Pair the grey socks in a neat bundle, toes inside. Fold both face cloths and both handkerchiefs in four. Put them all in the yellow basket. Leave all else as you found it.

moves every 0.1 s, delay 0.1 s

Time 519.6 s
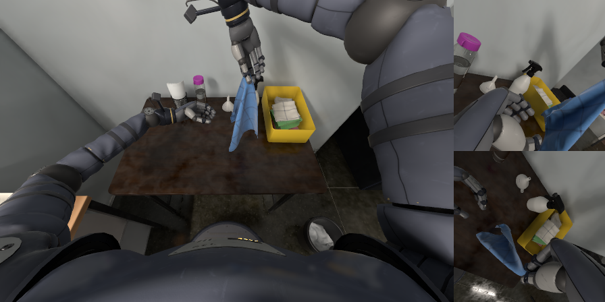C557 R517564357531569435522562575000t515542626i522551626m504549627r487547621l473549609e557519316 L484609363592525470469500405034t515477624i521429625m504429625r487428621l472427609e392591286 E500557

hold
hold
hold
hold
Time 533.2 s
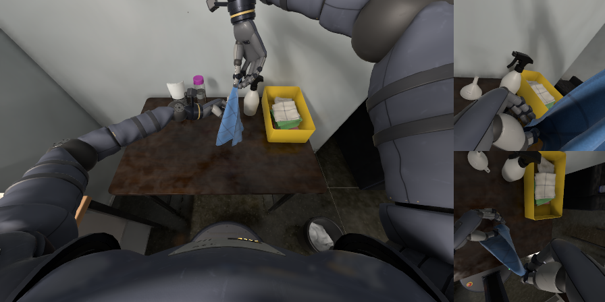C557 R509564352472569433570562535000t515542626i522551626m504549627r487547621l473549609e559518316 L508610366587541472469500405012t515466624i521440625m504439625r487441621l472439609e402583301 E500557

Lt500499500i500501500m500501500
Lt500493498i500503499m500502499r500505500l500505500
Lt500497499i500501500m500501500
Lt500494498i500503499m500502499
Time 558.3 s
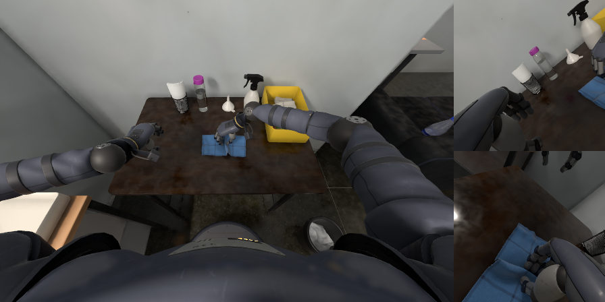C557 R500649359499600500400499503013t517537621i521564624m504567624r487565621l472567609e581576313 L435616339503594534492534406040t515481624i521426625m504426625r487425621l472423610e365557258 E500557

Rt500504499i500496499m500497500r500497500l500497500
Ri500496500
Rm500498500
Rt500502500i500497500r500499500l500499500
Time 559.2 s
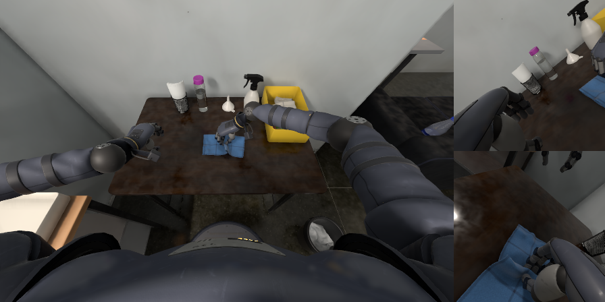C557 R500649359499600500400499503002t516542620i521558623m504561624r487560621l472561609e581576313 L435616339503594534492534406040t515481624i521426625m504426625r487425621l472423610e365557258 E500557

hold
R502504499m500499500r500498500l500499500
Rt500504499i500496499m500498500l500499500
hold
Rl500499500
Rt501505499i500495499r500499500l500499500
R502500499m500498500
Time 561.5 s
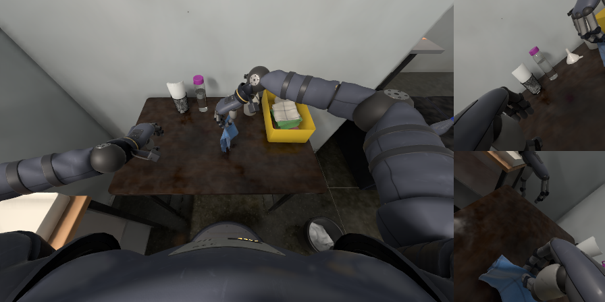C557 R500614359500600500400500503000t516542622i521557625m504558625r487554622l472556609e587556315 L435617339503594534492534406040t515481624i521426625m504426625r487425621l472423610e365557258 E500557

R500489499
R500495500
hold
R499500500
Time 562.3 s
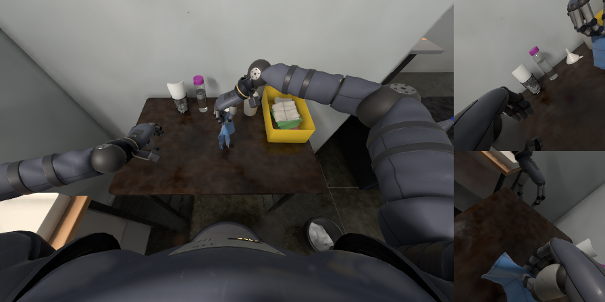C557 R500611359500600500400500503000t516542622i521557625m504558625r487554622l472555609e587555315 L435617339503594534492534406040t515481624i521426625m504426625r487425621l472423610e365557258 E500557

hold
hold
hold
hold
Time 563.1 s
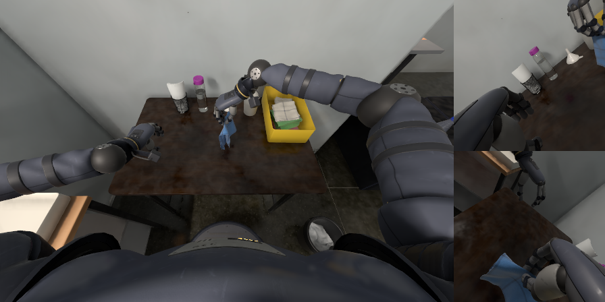C557 R500612359500600500400500503000t516542622i521557625m504558625r487554622l472555609e587555315 L435617339503594534492534406040t515481624i521426625m504426625r487425621l472423610e365557258 E500557

R505495500500503499500
R509489501500506499500
R513484502500509499500
R517481503500511499500
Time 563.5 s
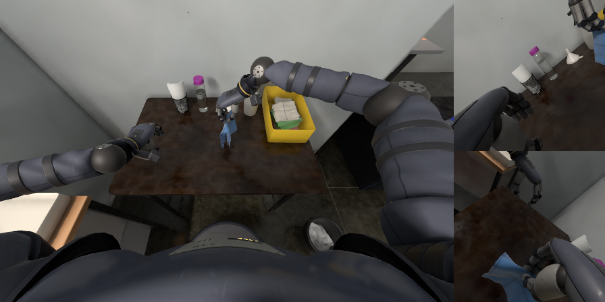C557 R503607359502600500401502511000t516542622i521557625m504558625r487554622l472555609e591551314 L435617339503594534492534406040t515481624i521426625m504426625r487425621l472423610e365557258 E500557

R520479504500512499500
R522478504499514498500
R523479504499515498500
R524481504500514499500e517481489
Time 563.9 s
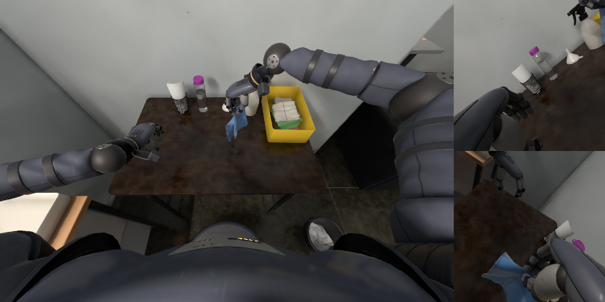C557 R513598361504600498405504532000t516542622i521557625m504558625r487554622l472555609e599545310 L435617339503594534492534406040t515481624i521426625m504426625r487425621l472423610e365557258 E500557

R524484505500514499500e516485489
R524486505499514499500e516488488
R524489505500514499500
R525492506500514499500
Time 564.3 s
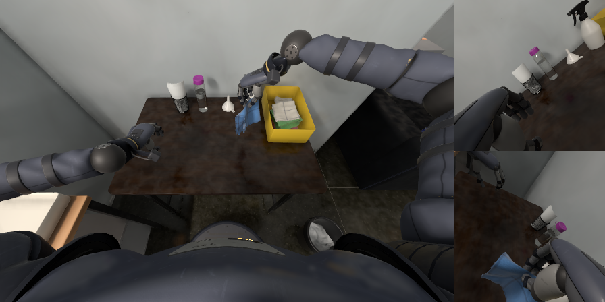C557 R524592363504600498415505552000t516542622i521557625m504558625r487554622l472555609e606538305 L435616339503594534492534406040t515481624i521426625m504426625r487425621l472423610e365557258 E500557

R526494505500514499500
R527496505500515500500
R528497505500515500500
R529497506500515500500
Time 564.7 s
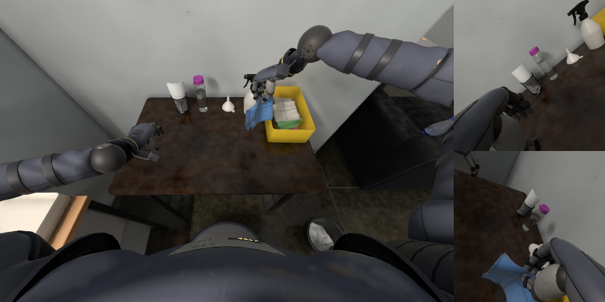C557 R536590366504600497428505570000t516542622i521557624m504558625r487554622l472555609e612537299 L435617339503594534492534406040t515481624i521426625m504426625r487425621l472423610e365557258 E500557

R529497506500515500500e512496488
R529498506500515500500e511495488
R529498506500515500500e510497489
R530498506500514499500e509499490
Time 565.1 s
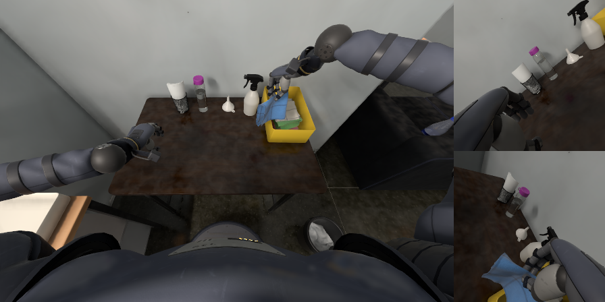C557 R549589368503600496447505584000t515542622i521557624m504558625r487554622l472555609e618536294 L435617339503594534492534406040t515481624i521426625m504426625r487425621l472423610e365557258 E500557

R530498507500514499500e508498490
R529499508500514500500e507498491
R529499508500513500500
R529499508500512499500
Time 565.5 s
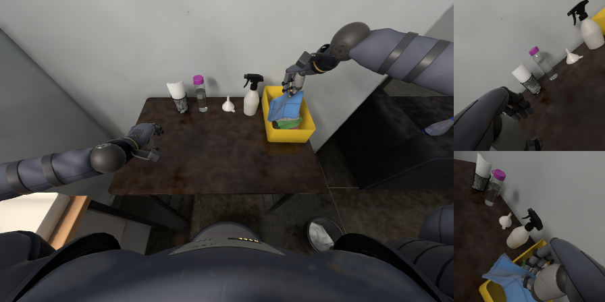C557 R560588371502600495463505593000t515542622i521557624m504558625r487554622l472555609e620535290 L435616339503594534492534406040t515481624i521426625m504426625r487425621l472423610e365557258 E500557

R528504508501512499500
R526509509502511498500
R524516509503510497500
R522520509504509496500
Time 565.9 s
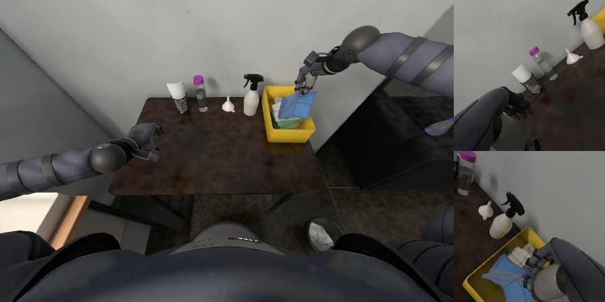C557 R574592376504600497482503598000t515542622i521557624m504558625r487554622l472555609e623537287 L435616339503594534492534406040t515481624i521426625m504426625r487425621l472423610e365557258 E500557

R517517508504506497500
R512512506503504498500
R506507503
R502502501500501499500
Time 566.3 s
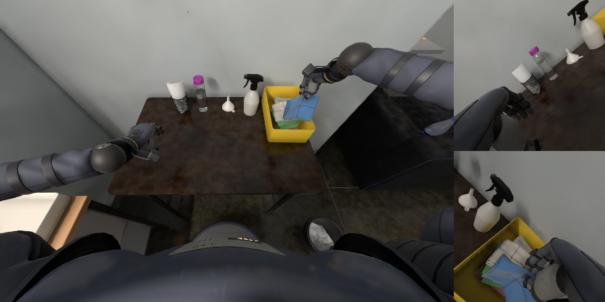C557 R580598379507600501489500599000t515542622i521557624m504558625r487554622l472555609e623539287 L435616339503594534492534406040t515481624i521426625m504426625r487425621l472423610e365557258 E500557

hold
hold
R500500499
hold
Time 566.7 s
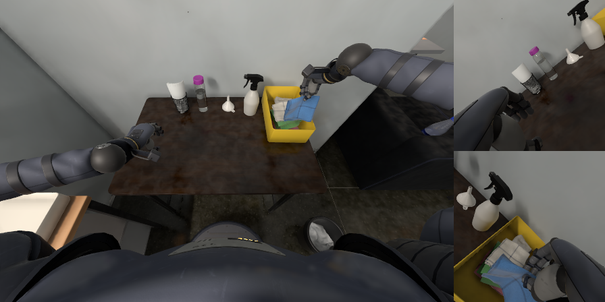C557 R580598379508600501490500599000t515542622i521557624m504558625r487554622l472555609e623539287 L435616339503594534492534406040t515481624i521426625m504426625r487425621l472423610e365557258 E500557

hold
hold
hold
hold
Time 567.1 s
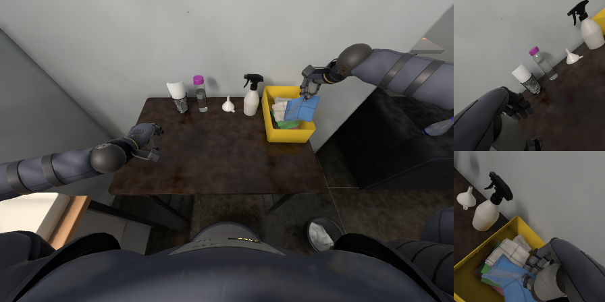C557 R580598378508600501490500599000t515542622i521557624m504558625r487554622l472555609e623539287 L435616339503594534492534406040t515481624i521426625m504426625r487425621l472423610e365557258 E500557

R500500500
R500504502
R500508503
R500512505e497501504
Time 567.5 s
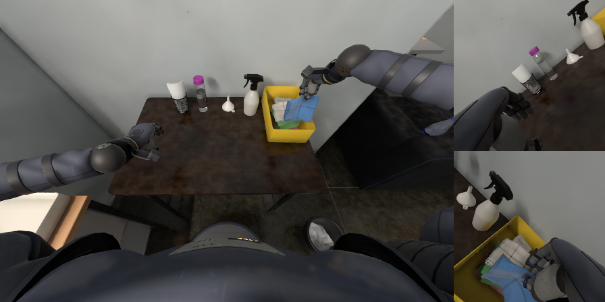C557 R580600379508600500490500599000t515542622i521557624m504558625r487554622l472555609e623540288 L435616339503594534492534406040t515481624i521426625m504426625r487425621l472423610e365557258 E500557

R500515507501500501500e496503506
R500516509e495504507
R500518510500500500500e494506508
R499517512499500500500
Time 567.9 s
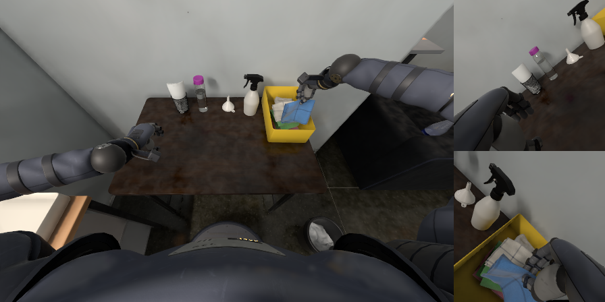C557 R580606382507600501490500599000t515542622i521557624m504558625r487554622l472555609e622541290 L435617339503594534492534406040t515481624i521426625m504426625r487425621l472423610e365557258 E500557

R498516513499501500500
R498516514498501500500
R499515514498500500500
R499515514498500499500
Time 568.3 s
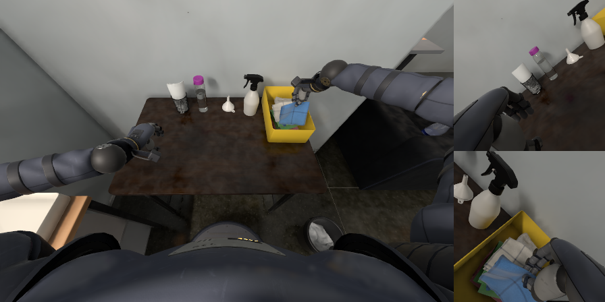C557 R579614389507600498490503599000t515542622i521557624m504558625r487554622l472555609e616545297 L435617339503594534492534406040t515481624i521426625m504426625r487425621l472423610e365557258 E500557

R498515515
R498515515499500500500
R499515515498500500500
R499514515
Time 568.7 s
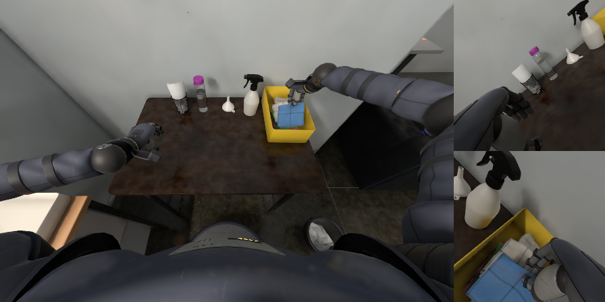C557 R579620395507600495490506599000t515542622i521557624m504558625r487554622l472555609e611548302 L435617339503594534492534406040t515481624i521426625m504426625r487425621l472423610e365557258 E500557

R499513516499500500500
R499511516
R499510514499500500500
R499508511
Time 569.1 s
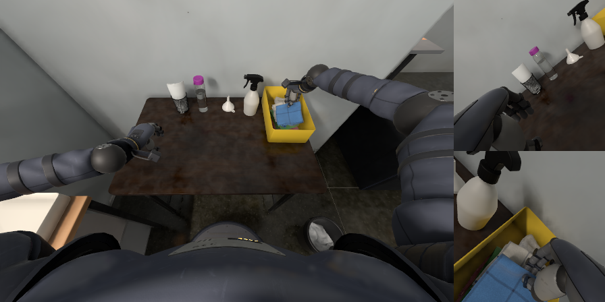C557 R578627402507599492490508599000t515542622i521557624m504558625r487554622l472555609e601555308 L435617339503594534492534406040t515481624i521426625m504426625r487425621l472423610e365557258 E500557

R499506508
R499503504
R500500502
hold
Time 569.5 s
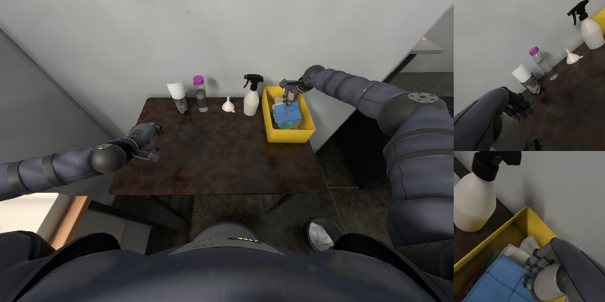C557 R578628404507599492490508599000t515542622i521557624m504558625r487554622l472555609e598556310 L435617339503594534492534406040t515481624i521426625m504426625r487425621l472423610e365557258 E500557

hold
R500499501500500499500
R500497503
R499496506
R499496507
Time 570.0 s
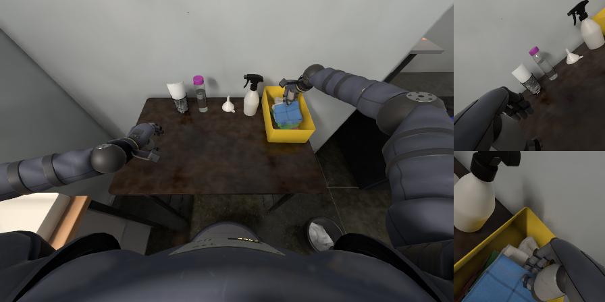C557 R578628405508599492490508599000t515542622i521557624m504558625r487554622l472555609e597556310 L435617339503594534492534406040t515481624i521426625m504426625r487425621l472423610e365557258 E500557

R499498507
R499499508
R499499508500501499500
R499500508
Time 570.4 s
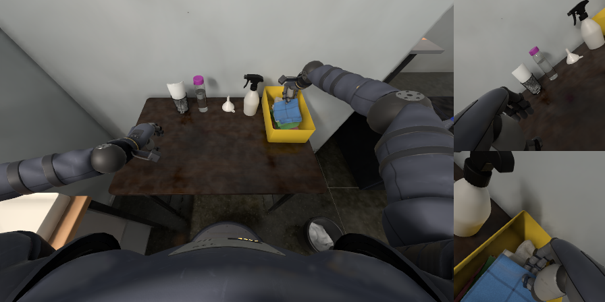C557 R577627409508599492491508599000t515542622i521557624m504558625r487554622l472555609e591557313 L435617339503594534492534406040t515481624i521426625m504426625r487425621l472423610e365557258 E500557

R499503507501500500500
R499504506
R500503506
R499502505501500500500
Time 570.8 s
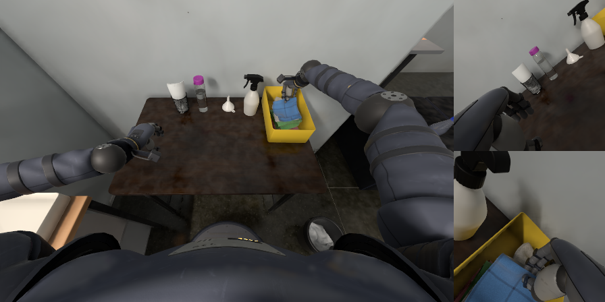C557 R577628412508599493491508599000t515542622i521557624m504558625r487554622l472555609e586560315 L435617339503594534492534406040t515481624i521426625m504426625r487425621l472423610e365557258 E500557

hold
hold
hold
R501501499
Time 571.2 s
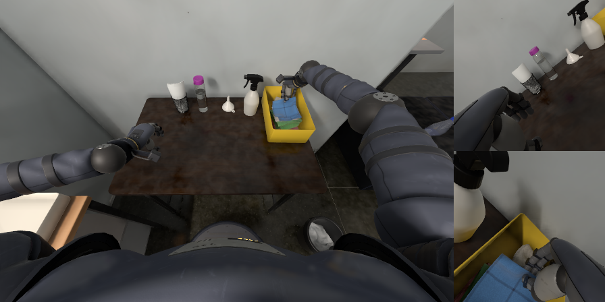C557 R577628413508599494491507599000t515542622i521557624m504558625r487554622l472555609e585560315 L435617339503594534492534406040t515481624i521426625m504426625r487425621l472423610e365557258 E500557

R501503499
R500504498500500501500
R500503497
R502502495
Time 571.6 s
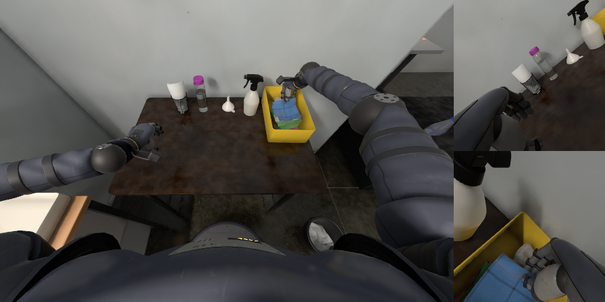C557 R577629412508600494491507599000t515542622i521557624m504558625r487554622l472555609e586561315 L435617339503594534492534406040t515481624i521426625m504426625r487425621l472423610e365557258 E500557

R502501494
R501501495e508494497
R501501495
R502500496
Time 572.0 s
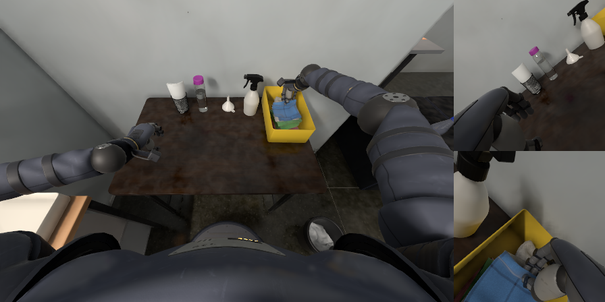C557 R577630410508600494491507599000t515542622i521557624m504558625r487554622l472555609e590559314 L435617339503594534492534406040t515481624i521426625m504426625r487425621l472423610e365557258 E500557

R501499497
hold
hold
hold
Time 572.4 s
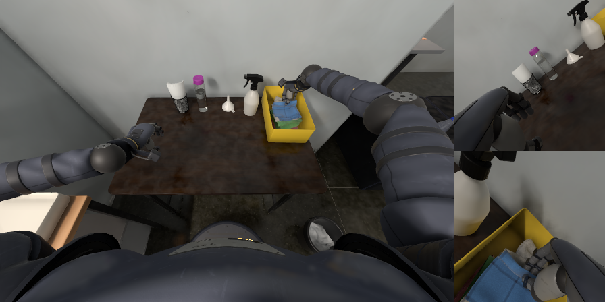C557 R578630409508600494491507599000t515542622i521557624m504558625r487554622l472555609e592558313 L435616339503594534492534406040t515481624i521426625m504426625r487425621l472423610e365557258 E500557

hold
R500497498
R501494497501501500500
R501490497
R500487496501501500500
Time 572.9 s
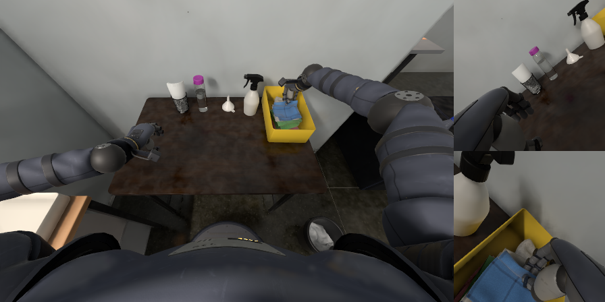C557 R578627408508600495492506599000t515542622i521557624m504558625r487554622l472555609e594556312 L435616339503594534492534406040t515481624i521426625m504426625r487425621l472423610e365557258 E500557

R501486494501501500500
R501486493502501500500
R501485493
R501486492501501501500
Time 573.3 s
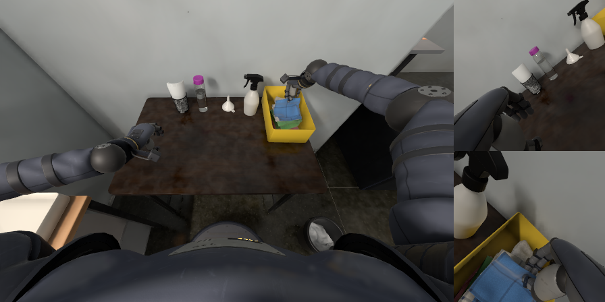C557 R578621406508600497493503600000t515542622i521557624m504558625r487554622l472555609e600551309 L435616339503594534492534406040t515481624i521426625m504426625r487425621l472423610e365557258 E500557

R501486492501501501500
R502487491501501500500
R501487490
R501488489501500500500
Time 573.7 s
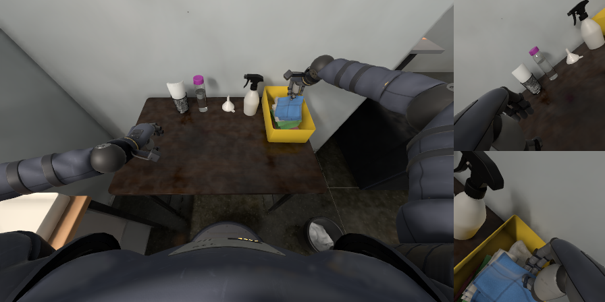C557 R579615402507600499495502600000t515542622i521557624m504558625r487554622l472555609e606547305 L435616339503594534492534406040t515481624i521426625m504426625r487425621l472423610e365557258 E500557

R502488489502501500500
R502489489502501500500e512491490
R502490489502501500500e511490490
R502492489502501500500
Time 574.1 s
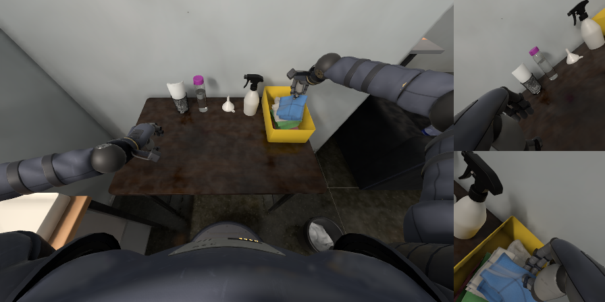C557 R580611397507600502496498600000t515542622i521557624m504558625r487554622l472555609e611544301 L435617339503594534492534406040t515481624i521426625m504426625r487425621l472423610e365557258 E500557

R502494491
R502495493501500501500
hold
R500499499500500500500
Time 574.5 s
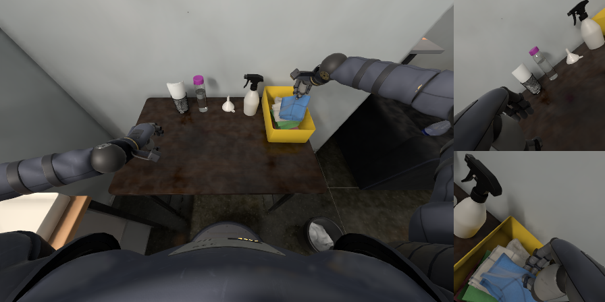C557 R580608394506600504496496600000t515542622i521557624m504558625r487554622l472555609e614543298 L435617339503594534492534406040t515481624i521426625m504426625r487425621l472423610e365557258 E500557

hold
hold
hold
R500500500
